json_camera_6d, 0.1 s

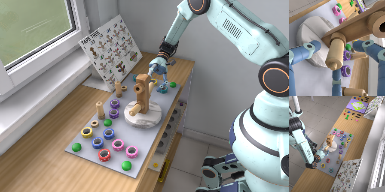R 30 -49 994, -36 84 -40, -90 -43 -9, 62, tips 0 -39 146, 34 20 146, -34 19 147. Base. Camera 708, -1 -78 -63
{"arm": {"position": [0.030, -0.049, 0.994], "rotation": [0.253, -0.325, -0.912, -0.897, -0.432, -0.095], "gripper": 0.062, "thumb": [0.000, -0.039, 0.146], "index": [0.034, 0.020, 0.146], "middle": [-0.034, 0.019, 0.147]}, "base": [0.000, 0.000, 0.000]}

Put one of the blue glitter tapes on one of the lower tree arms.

{"arm": {"position": [0.040, -0.079, 1.009], "rotation": [0.262, -0.292, -0.920, -0.900, -0.418, -0.124], "gripper": 0.062, "thumb": [0.000, -0.040, 0.146], "index": [0.033, 0.019, 0.146], "middle": [-0.034, 0.019, 0.146]}, "base": [0.000, 0.000, 0.000]}
